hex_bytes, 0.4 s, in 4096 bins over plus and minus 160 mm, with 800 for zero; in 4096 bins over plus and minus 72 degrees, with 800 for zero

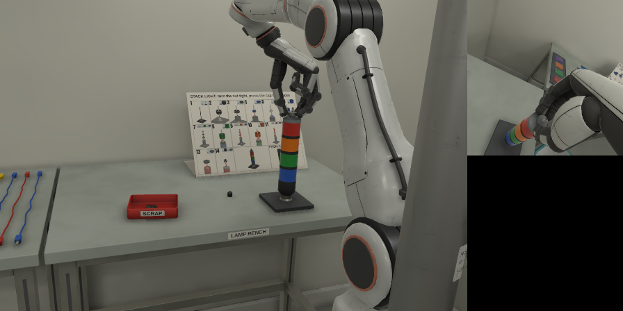R 165 187 1108, 0 100 1, 99 0 12, 21, tips 22 45 176, 35 87 178, 9 87 177, -15 61 80, -31 59 72. Camera 461, 1 28 96, 100 -4 0

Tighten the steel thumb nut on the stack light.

7F280F7FA8007FB459C567FC7D38007F38418007FF83C8008007E385F7FE7E5854
